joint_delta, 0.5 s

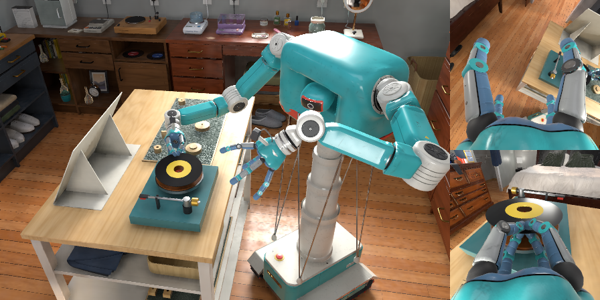R joints 28 24 2 61 104 -74 47, 564 -238 116, 37 92 -14, 62 -35 -70, 0, tips 0 -6 122, 6 0 122, 0 7 122, -7 0 122. L joints 64 69 -42 106 -109 58 -4, 593 259 374, 71 -35 -61, 25 -68 69, 126, tips 0 73 123, 73 0 123, 0 -73 123, -73 0 123. Torso joints 474. Base. Camera 1029 941 1026, -41 -71 -58, -86 52 -3

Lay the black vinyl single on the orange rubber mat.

R501499501492501498493500t500520485i467498469m501472478r527498479 B500500500
